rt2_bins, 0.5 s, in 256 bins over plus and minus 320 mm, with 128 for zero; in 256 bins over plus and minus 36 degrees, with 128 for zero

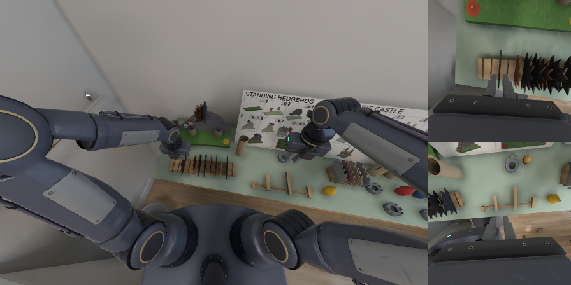R 293 -283 226, 0 0 -100, -19 -98 0, 16. L 373 151 110, 14 -2 -99, -9 -100 0, 13. Base. Head 0 54. Camera 44 0 682, 58 0 -81, 0 -100 0

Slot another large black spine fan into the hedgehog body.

0 128 128 128 128 128 128 217 128 127 119 128 128 130 255 128 128 128 128 128
